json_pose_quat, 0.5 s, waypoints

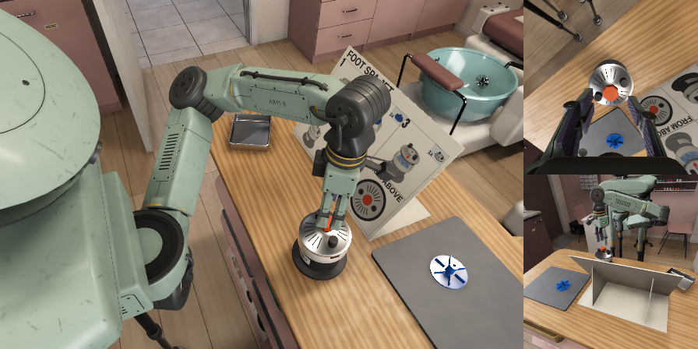R 570 -5 197, 0 0 -100, 59 81 0, 56. Base. Camera 294 -310 752, 25 60 -76, 92 -39 0
{"arm": {"position": [0.570, -0.005, 0.197], "rotation": [0.002, 0.310, 0.951, 0.001], "gripper": 0.056}, "base": [0.000, 0.000, 0.000]}

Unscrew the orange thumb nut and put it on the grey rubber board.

{"arm": {"position": [0.571, -0.006, 0.153], "rotation": [0.002, 0.312, 0.950, 0.000], "gripper": 0.043}}
